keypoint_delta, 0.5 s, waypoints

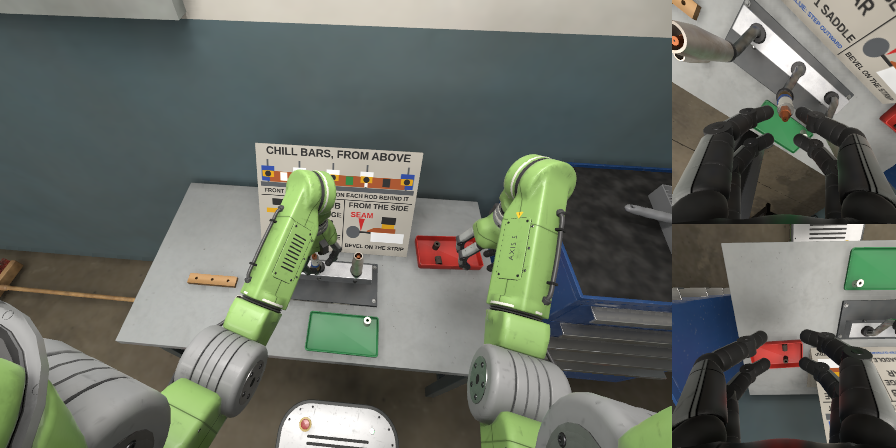R 319 614 333, 0 100 0, -100 0 8, 35, tips 18 -26 146, 18 26 146, -18 26 146, -18 -25 146. L -47 674 363, 0 100 -1, 85 0 52, 24, tips 18 20 147, 18 -19 147, -18 -20 146, -18 20 147. Base. Head 5 55. Camera 1656, 0 82 57, 100 0 0

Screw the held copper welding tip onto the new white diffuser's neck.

R500500500504500499495500500t500500500i500500500m500500500r500500500 L508500507480500518519500484i500500500m500501500r500500500 B500500500 E500500
